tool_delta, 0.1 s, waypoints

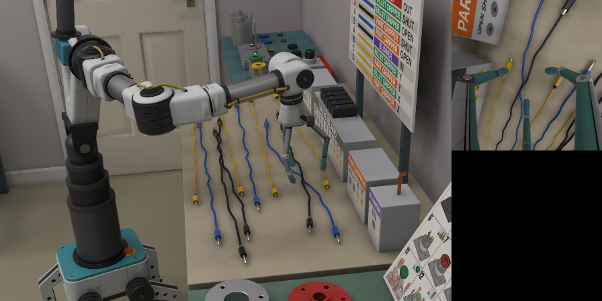R 156 822 1502, 12 99 -1, -99 12 7, 94, tips 0 -53 200, 46 26 199, -46 26 200. Base. Camera 877, -3 45 89, 100 6 0

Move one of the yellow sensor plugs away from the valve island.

R496495507493500499479t500512498i489494497m511494497 B500500500
